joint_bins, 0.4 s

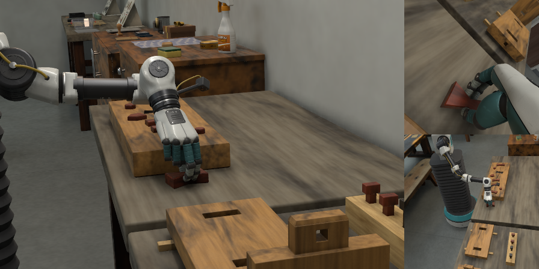R joints 23 33 59 -7 -78 83, 429 -614 24, 0 0 -100, -5 -100 0, 18, tips 15 30 125, 24 63 125, 7 64 125, -9 40 60, -21 40 54. Torso joints 375. Base. Camera -143 -1829 443, 44 87 -24, 89 -46 -5

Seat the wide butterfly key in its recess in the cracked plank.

119 143 174 145 95 117 8 128 128 128 128 128 128 128 128 128 128 129 127 128 129 126 128 128 128 128
